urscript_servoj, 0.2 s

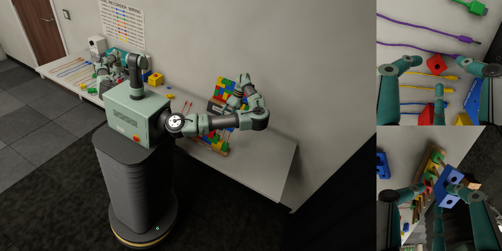R joints 119 61 -110 105 -112 129 -4, 393 -361 259, -26 1 -97, -97 -1 26, 42, tips 0 -37 147, 22 10 148, -22 11 149. L joints 71 58 -73 39 -127 84 1, 536 676 54, 16 16 -97, 70 68 22, 69, tips 0 42 146, 37 -21 147, -37 -21 146. Torso joints 410. Base. Camera -575 -573 1069, 65 32 -69, 52 -85 10
servoj([2.0764, 1.0685, -1.9249, 1.8245, -1.9488, 2.2470, -0.0723]) # right
rq_move(180) # right
set_thumb([0.000, -0.037, 0.147]) # right
set_index([0.022, 0.010, 0.148]) # right
set_middle([-0.022, 0.011, 0.149]) # right
servoj([1.2466, 1.0210, -1.2779, 0.6791, -2.2109, 1.4725, 0.0119]) # left
rq_move(132) # left
set_thumb([0.000, 0.042, 0.146]) # left
set_index([0.037, -0.021, 0.147]) # left
set_middle([-0.037, -0.021, 0.146]) # left
set_torso([0.410])
set_base([0.000, 0.000, 0.0000])

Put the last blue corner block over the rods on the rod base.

servoj([2.0445, 1.0563, -1.9405, 1.7973, -1.9476, 2.2405, -0.0799]) # right
rq_move(207) # right
set_thumb([0.000, -0.037, 0.146]) # right
set_index([0.000, 0.008, 0.140]) # right
set_middle([0.000, 0.008, 0.140]) # right
servoj([1.1956, 0.9881, -1.2574, 0.6229, -2.1835, 1.4125, 0.0092]) # left
rq_move(131) # left
set_index([0.037, -0.022, 0.147]) # left
set_base([0.000, 0.000, 0.0003])
